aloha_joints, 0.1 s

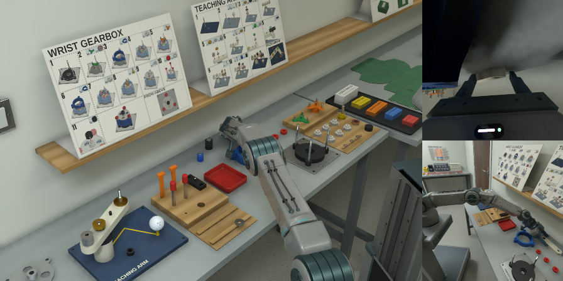R joints 88 73 -7 42 -45 22 -117, -20 -873 18, -33 -74 -59, 91 -41 0, 75. Torso joints 430. Base. Camera 473 632 989, -21 -82 -54, -97 25 0
[1.539, 1.267, -0.115, 0.727, -0.790, 0.381, -2.040, 0.68, 0.430, 0.000, 0.000, 0.000]

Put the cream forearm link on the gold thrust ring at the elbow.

[1.540, 1.267, -0.115, 0.728, -0.790, 0.381, -2.041, 0.68, 0.430, 0.000, 0.000, 0.000]
